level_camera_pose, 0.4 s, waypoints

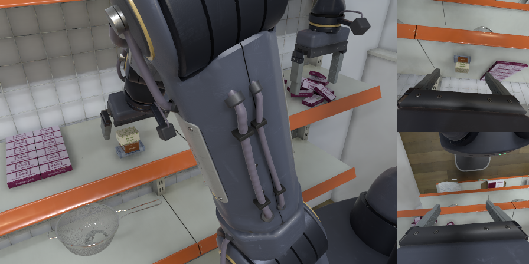R 261 291 692, 0 100 0, -86 0 -50, 110. L -143 344 600, -31 80 52, -86 0 -50, 110. Camera 1422, -1 52 86, 100 2 0
R565573423500600500414500450110 L464586400469580552414500450110

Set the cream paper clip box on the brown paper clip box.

R565573423500600500413500450110 L471583389470580552413500450110
